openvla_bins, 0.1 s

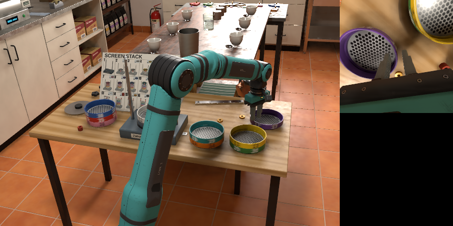R 389 16 1578, 5 87 50, -85 30 -44, 26. Base. Camera 876, -6 -87 -49

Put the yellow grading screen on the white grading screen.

124 130 114 127 113 119 70 128 128 128
